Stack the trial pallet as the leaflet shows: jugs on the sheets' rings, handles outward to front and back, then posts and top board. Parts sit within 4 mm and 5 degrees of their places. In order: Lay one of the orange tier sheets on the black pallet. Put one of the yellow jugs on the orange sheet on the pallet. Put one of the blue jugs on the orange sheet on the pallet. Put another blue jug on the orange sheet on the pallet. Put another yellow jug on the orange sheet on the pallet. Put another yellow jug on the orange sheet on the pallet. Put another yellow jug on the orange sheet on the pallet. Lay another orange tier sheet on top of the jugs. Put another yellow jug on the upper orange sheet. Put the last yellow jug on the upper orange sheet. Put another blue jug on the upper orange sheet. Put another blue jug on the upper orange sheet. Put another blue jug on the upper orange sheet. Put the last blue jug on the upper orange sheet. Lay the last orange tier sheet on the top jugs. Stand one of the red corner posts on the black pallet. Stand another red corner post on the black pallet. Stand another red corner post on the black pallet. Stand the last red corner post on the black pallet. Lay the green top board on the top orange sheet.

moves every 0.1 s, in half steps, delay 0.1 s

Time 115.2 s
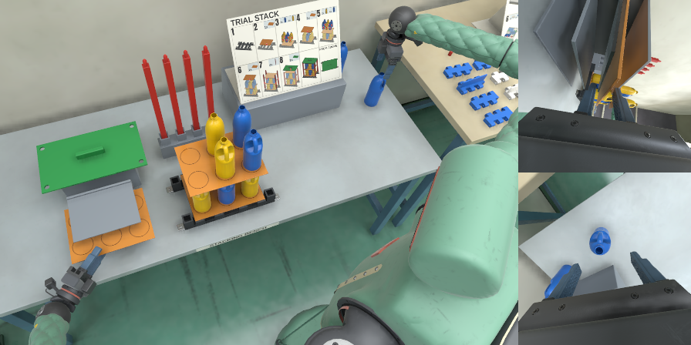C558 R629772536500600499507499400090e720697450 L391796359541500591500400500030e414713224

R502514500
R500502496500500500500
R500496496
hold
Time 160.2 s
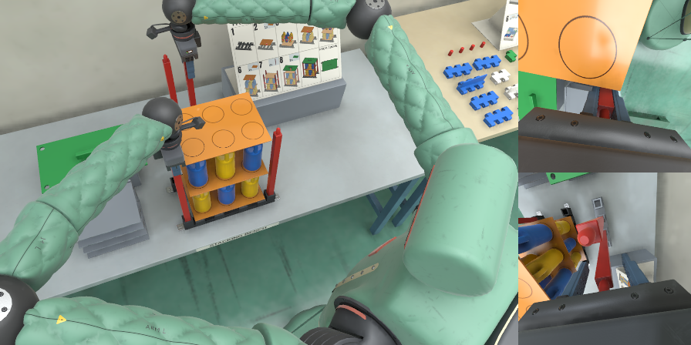C558 R453723478500600500464500593059e581669475 L452732392500600500536500407020e417645274

L502508498
L502508498
L504508500e499506518
L504508500
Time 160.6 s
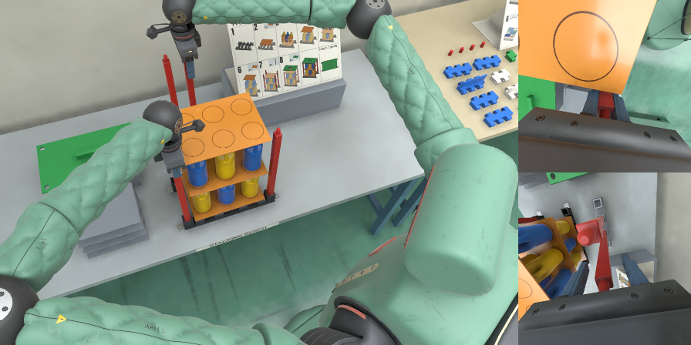C558 R453723478500600500464500593059e581669475 L452735392500600500536500407020e417646275

L504506500
hold
L502498498
hold
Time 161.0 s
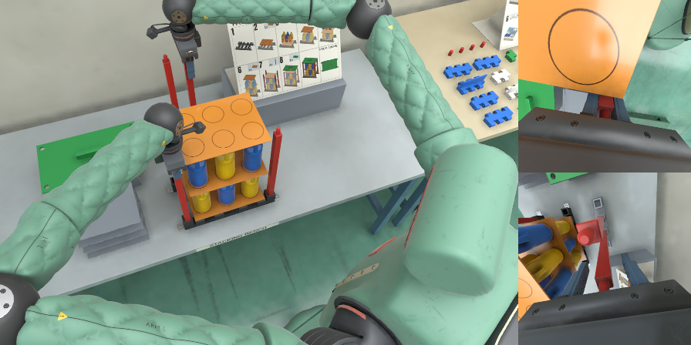C558 R453723478500600500464500593059e581669475 L452736392500600500536500407020e417646275

L502498500
hold
hold
hold
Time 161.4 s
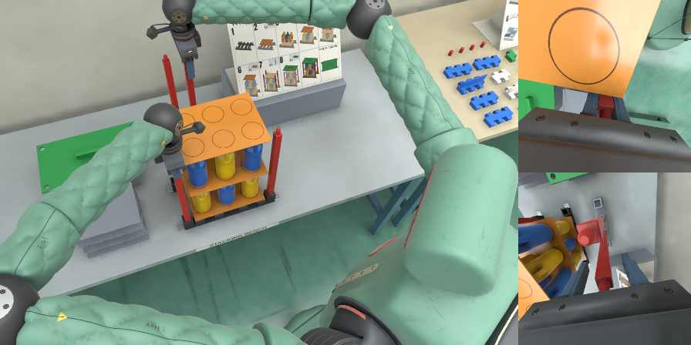C558 R453723478500600500464500593059e581669475 L452736392500600500536500407020e417646275

R504496498500500500460 L504498500500500500540
R504496498500500500460
R502498500500500500460
R502498500500500500460 L502496498502500500500
R502496498500500500472
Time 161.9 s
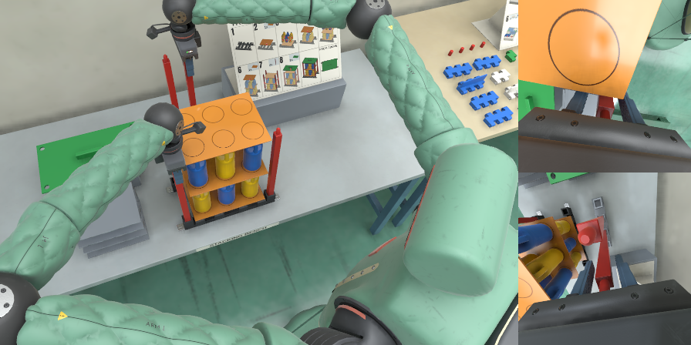C558 R453723478500600500464500593028e581669475 L452737392500600500536500407060e417646275

R504496498
hold
hold
hold
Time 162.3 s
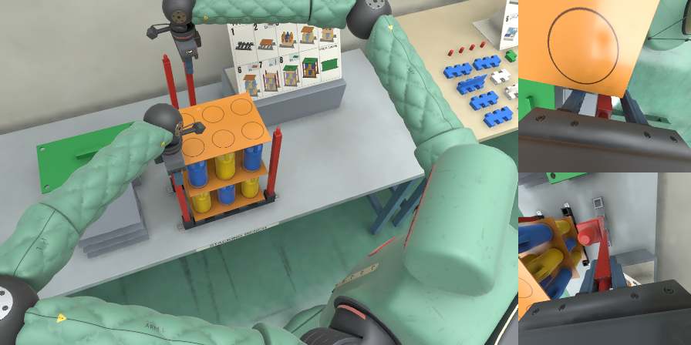C558 R454723477500600500464500593020e581669475 L452736392500600500536500407060e417646275

L502482500
L502462500
R502482498 L504428502
R502466498 L504400504
